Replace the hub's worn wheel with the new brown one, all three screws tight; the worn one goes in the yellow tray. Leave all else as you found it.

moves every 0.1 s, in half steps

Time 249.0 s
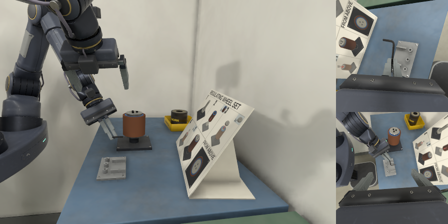C513 R460517384503576565599491506110e381455349 L458565418554580475417545466004e382459461

R513504436543554508500 L503552496557498508500
R508502448532542505500 L500552500549498506500
R504500466520528503500 L498558501537498505500e516546425
R501498486510514501500 L497554504522500502500e511540441
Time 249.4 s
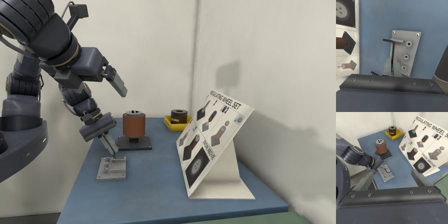C513 R462518372524558578596499471110e378455347 L458579417549587507415550483004e387468445

L498540501509500500500
L496520502
R497498504 L496506502
hold
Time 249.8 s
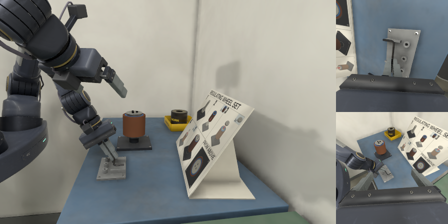C513 R463518371525558578595500470110e378455347 L458583417549586509415550484004e388472440

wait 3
R497498504 L498498501
R497498506
hold
hold
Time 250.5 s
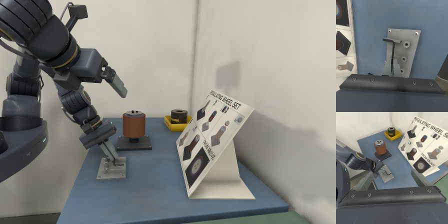C513 R462518372525558578595500470110e378455347 L458583417549586509415550484004e388472440

R498498501
hold
L498502501
L498506501
L497510499
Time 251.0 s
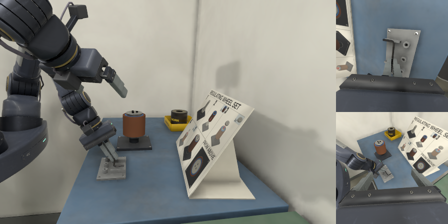C513 R463518372525558578595500470110e378455347 L458584417549587509415550484004e388473440

L497512499
L498512501
L499508503
hold
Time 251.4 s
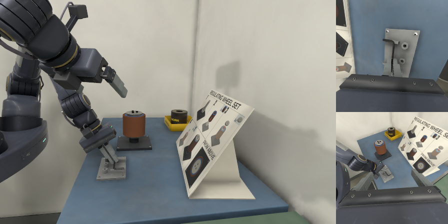C513 R462518372525558578595500470110e378455347 L458586417550586509415550484004e389474438

hold
L498502501500500500510
L498502501500500500508
hold
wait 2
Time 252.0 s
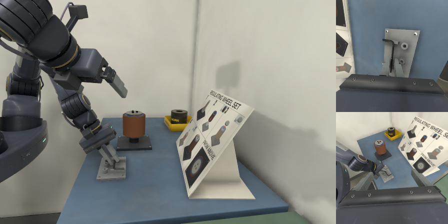C513 R463518372525558578595500470110e378455347 L458587417550586509415550484012e389474438

hold
L494492501
L489484501
L478466498496500500500
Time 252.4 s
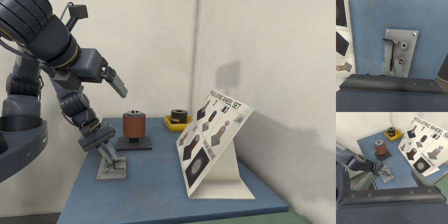C513 R463518372525558578595500470110e378455347 L457584416550586509415550484012e388473439

L467444498491498500500
L462430498481494499540
L463430499466490500540e459444559
L468434508454488500540e460446574
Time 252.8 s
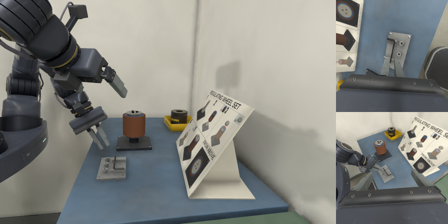C513 R462518372525558578595500470110e378455347 L450572416550587498416547473012e380462449

L473434517449486498540
L477434524447486499540
L479434525447486499540
L480434527447486499540
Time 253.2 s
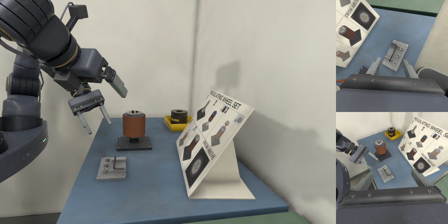C513 R463518372525558578595500470110e378455347 L445556421553578467422530446068e372452469

L479434528447486499540
L479434528449486498535
L480436527451488497500
L485446522461490499500
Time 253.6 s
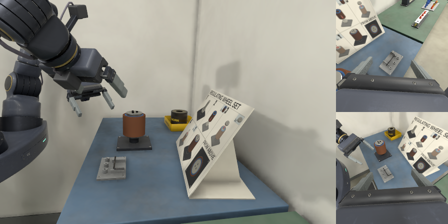C513 R462518372525558578595500470110e378455347 L441541427559560446428507431110e364450490

L489464517472492499500
L491480509484496500500
L495492503
hold
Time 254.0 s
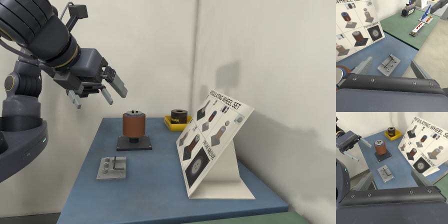C513 R463518372525558578595500470110e378456347 L440538428560554442430500428110e361450496

hold
hold
hold
hold
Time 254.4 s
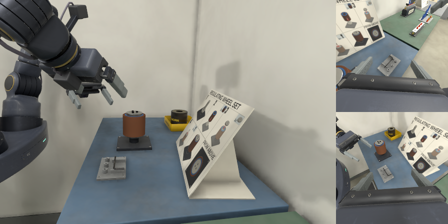C513 R463518372525558578595500470110e378455347 L440538428560555442430500428110e361450496

hold
hold
hold
hold
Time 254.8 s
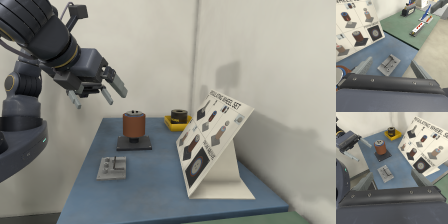C513 R463518372525558578595500470110e378455347 L440538428560555442430500428110e361450496

done
